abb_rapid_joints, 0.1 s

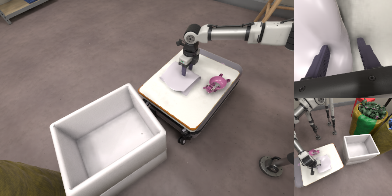R joints 75 73 -102 90 73 -78 19, 704 -248 260, 0 0 -100, -2 -100 0, 51. Torso joints 198. Camera 405 296 897, 45 -35 -82, -73 -68 -11
MoveAbsJ [75.5,72.9,-102.0,89.5,72.6,-78.2,18.9], vmax, fine, tool0;
g_MoveTo 50.5;
Set_torso [198.1];

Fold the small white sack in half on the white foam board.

MoveAbsJ [75.7,72.9,-102.1,90.1,72.4,-78.3,19.3], vmax, fine, tool0;
